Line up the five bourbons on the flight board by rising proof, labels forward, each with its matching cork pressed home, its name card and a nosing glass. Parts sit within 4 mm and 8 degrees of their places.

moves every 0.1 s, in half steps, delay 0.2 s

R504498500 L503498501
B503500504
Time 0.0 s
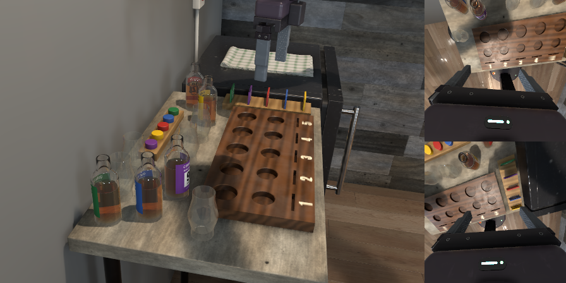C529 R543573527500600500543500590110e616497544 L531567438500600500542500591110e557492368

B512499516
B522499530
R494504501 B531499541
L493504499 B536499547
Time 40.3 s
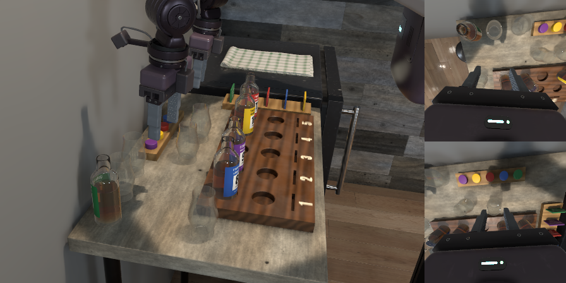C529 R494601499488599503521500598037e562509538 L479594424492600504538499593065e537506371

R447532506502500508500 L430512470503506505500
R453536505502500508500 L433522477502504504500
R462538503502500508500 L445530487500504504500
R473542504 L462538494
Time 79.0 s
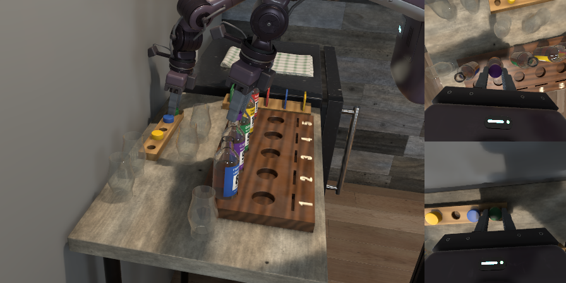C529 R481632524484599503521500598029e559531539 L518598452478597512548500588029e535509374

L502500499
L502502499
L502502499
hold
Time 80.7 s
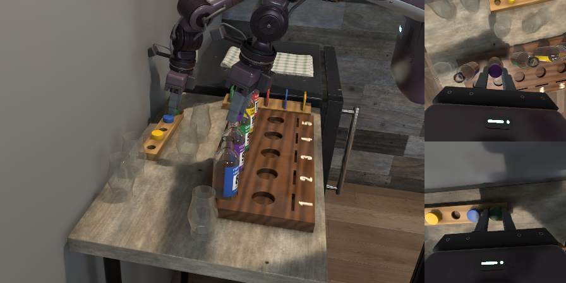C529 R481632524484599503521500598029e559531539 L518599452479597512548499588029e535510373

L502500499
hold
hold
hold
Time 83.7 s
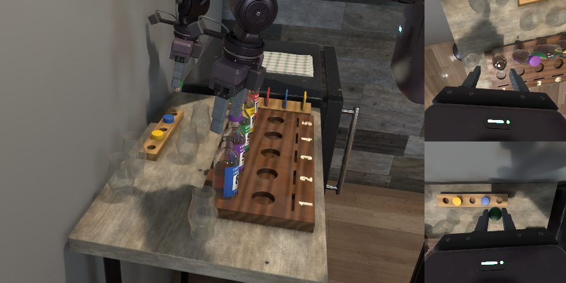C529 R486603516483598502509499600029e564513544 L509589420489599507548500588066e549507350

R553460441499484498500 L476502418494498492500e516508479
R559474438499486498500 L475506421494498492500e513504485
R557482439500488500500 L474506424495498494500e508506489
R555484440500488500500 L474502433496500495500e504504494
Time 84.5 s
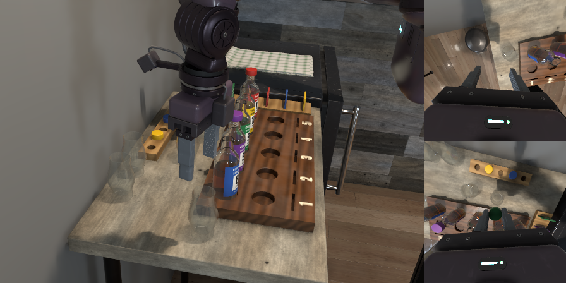C529 R508591491484599499489499599029e568504545 L499591389498600501546500589066e556511341

R551492450499490498500 L501500493
R541496460499490498500
R528512471
R517522480500496500500
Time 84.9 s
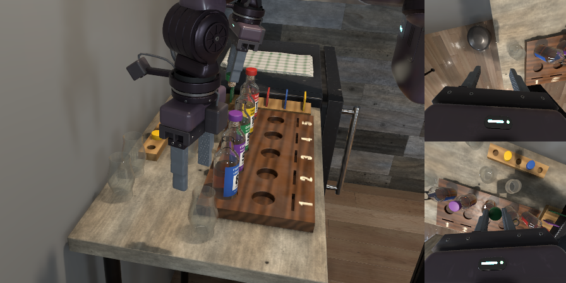C529 R519588478484599497480499598029e567502542 L498591385500600500546500589066e556511341

R512522492
R506516499
R504508503498500501500
hold
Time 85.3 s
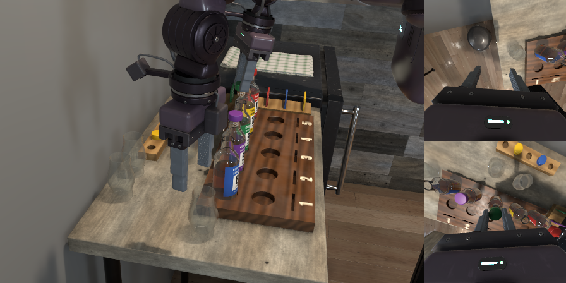C529 R522593475484599497477499597029e565504541 L497592385500600500546500589066e556511341

hold
hold
hold
hold
L502496504
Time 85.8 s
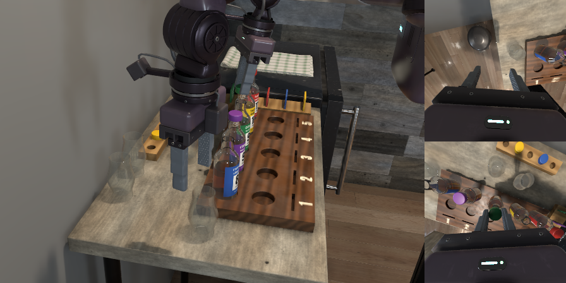C529 R522593475484599496477500597029e566504541 L497591385500600500546500589066e556511341

R502500504 L503496505
hold
hold
hold
R503500501
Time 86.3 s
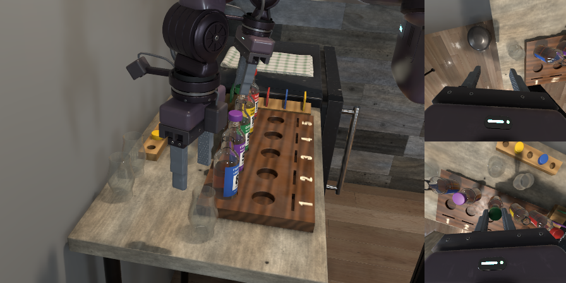C529 R522594475484599496477500597029e566504541 L497591386500600500546500589066e556510342

R504504503
R504508503
R504508503
R504510503
R504510503
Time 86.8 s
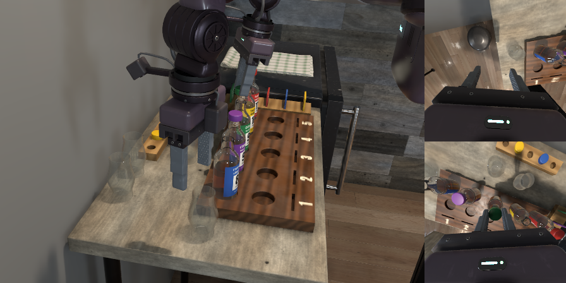C529 R522595475484599496477500597029e565505541 L497591386500600500546500589066e556510342

R504508503
R504508503
R504510503
R503510501
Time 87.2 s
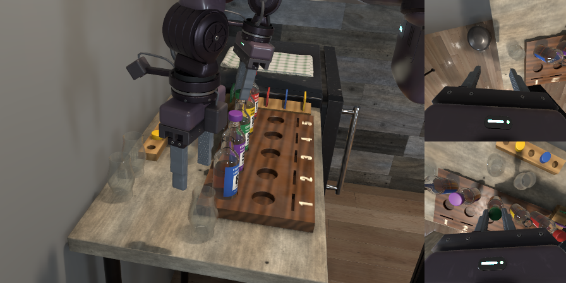C529 R522597475484599496477500597029e565507541 L497591386500600500546500589066e556510342

R503508501
R503506501
R503508501
R503510501
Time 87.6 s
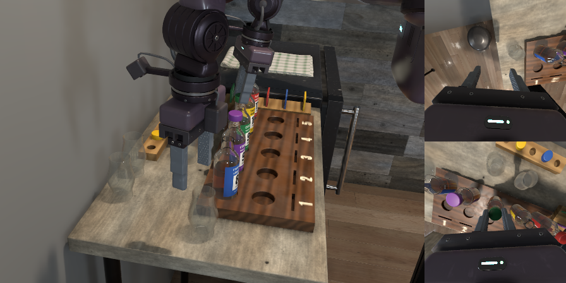C529 R522599475484599496477500597029e564508541 L497591386500600500546500589066e556510342

R502510504
R504512503
hold
hold
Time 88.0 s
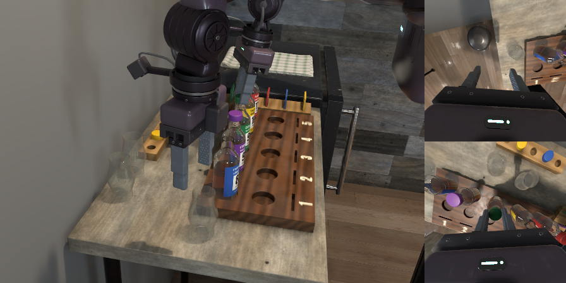C529 R522599475484599496477500597029e564508541 L498591386500600500546500589066e556510342

hold
R504508503
R503504501
R504500500
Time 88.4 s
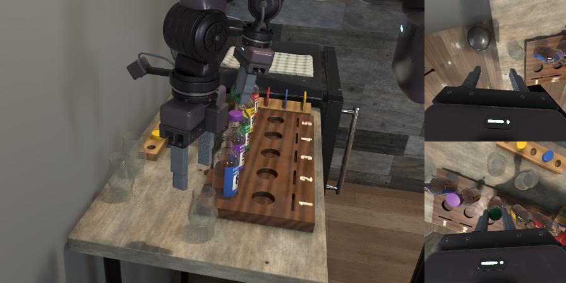C529 R522599475483599496477500597029e564508541 L497591386500600500546500589066e555510342

R505496502
R505494502
R503492501e502492495
hold
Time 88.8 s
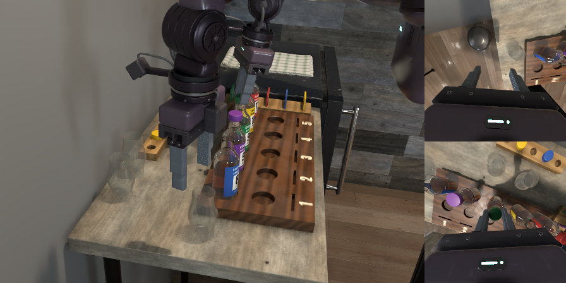C529 R523599475484599496477500597029e564508541 L497591386500600500546500589066e556510342

hold
hold
hold
R504500503
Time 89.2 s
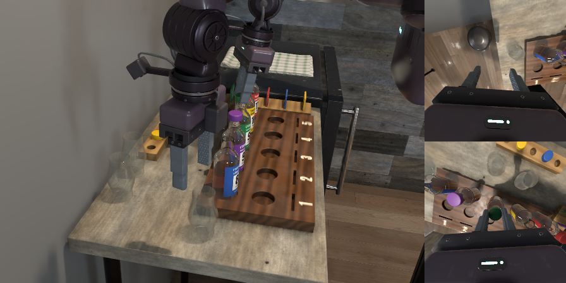C529 R523599475484599496477500597029e565507541 L497591386500600500546500589066e556511342

R504502503
hold
R504500503
hold
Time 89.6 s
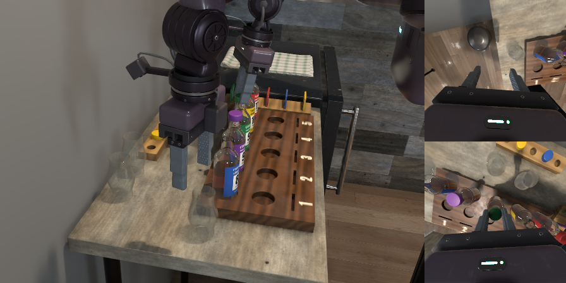C529 R522599475484599496477500597029e565507541 L497591386500600500546500589066e556511342

hold
hold
R503500501500500500515
R503500501500500500511
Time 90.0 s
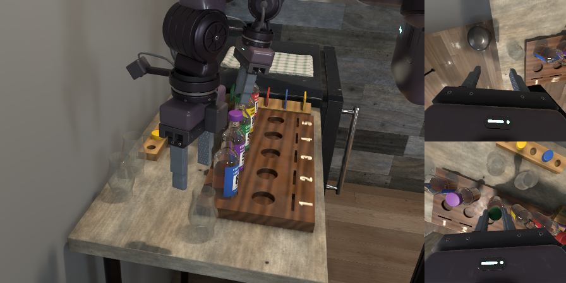C529 R523599475484599496477500597029e565507541 L497591386500600500546500589066e556511342

hold
hold
hold
hold
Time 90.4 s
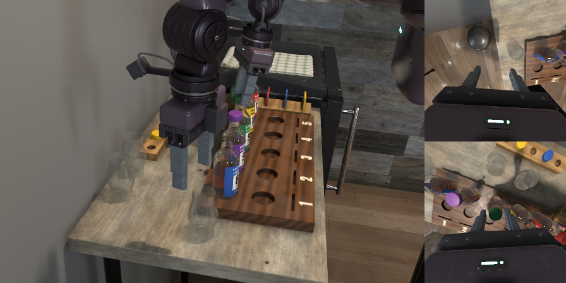C529 R523600475484599496477500597044e565507541 L497591386500600500546500589066e556511342

hold
hold
hold
hold
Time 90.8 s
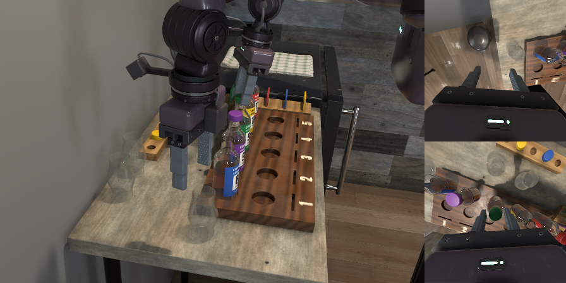C529 R523600475484599496477500597040e565507541 L497591386500600500546500589066e556511342

R503494501
R504488503
R504480503
R503470501
R503468501
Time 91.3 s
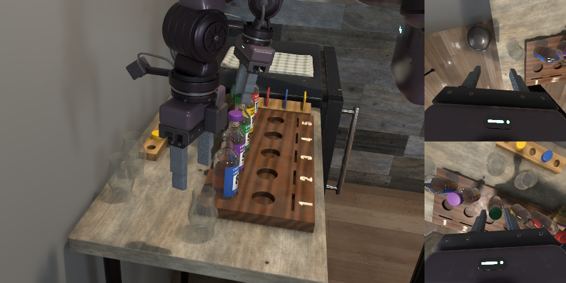C529 R523597475484599496477500597040e565506541 L497591386500600500546500589066e556511342

R504474503
R503484501
hold
hold
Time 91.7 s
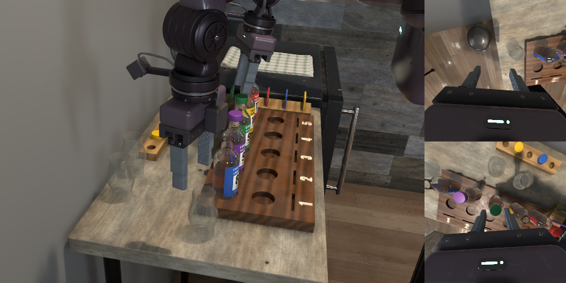C529 R523592475484599496477500597040e566504542 L497591386500600500546500589066e556511342

hold
R497498508500502500505
R491498513500504500500
R479500521500506500500
R468500531500508500500
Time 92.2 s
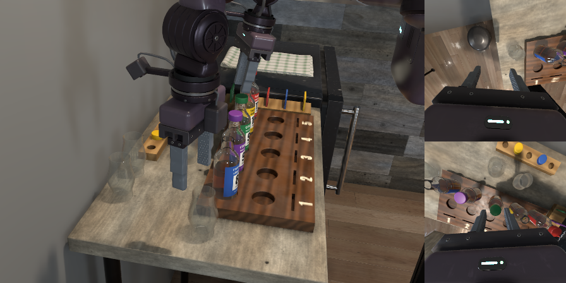C529 R522592476484599497478500598040e567504542 L497591386500600500546500589066e556511342

R455498540499512503505e502500504
R443496548499514503497e501500502
R438500555499516503500e495506498
R437506558501518502500
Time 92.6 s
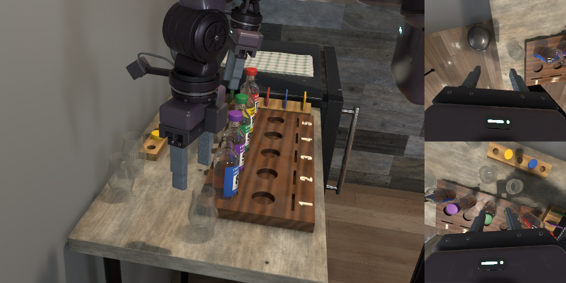C529 R511592484483598498487500599045e567504543 L497591386500600500546500589066e556511342

R438512555501518502500
R441522553499520503500
R444532554500520504500
R445540556502518504500
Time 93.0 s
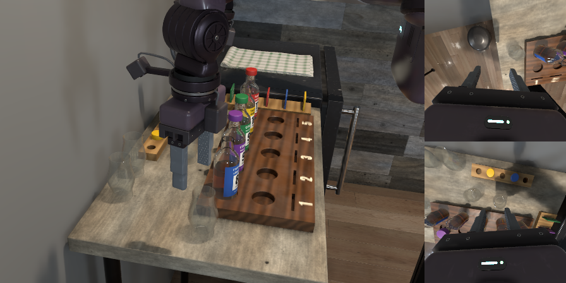C529 R498594495482598500499500600042e565508542 L497591386500600500546500589066e556511342

R448546554502518504500
R453550550501516502500e478532477
R459556540499514503500e478536473
R466560530500510504500
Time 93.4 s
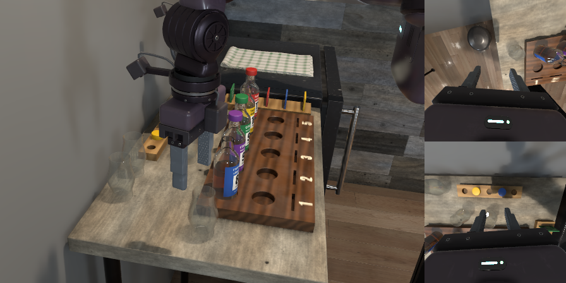C529 R484605508481598503515500599042e561515539 L497591386500600500546500589066e556510341

R483564520501506502500
R493562508
R501562502
R506556499
